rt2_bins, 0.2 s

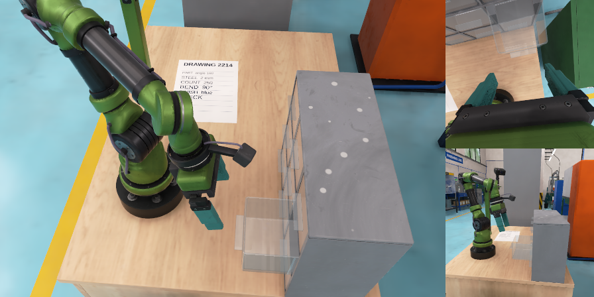R 189 -164 251, 28 -3 -96, -3 -100 2, 94. Camera 226 -514 834, -5 62 -78, 100 8 0

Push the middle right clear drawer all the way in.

0 131 120 96 131 127 132 0
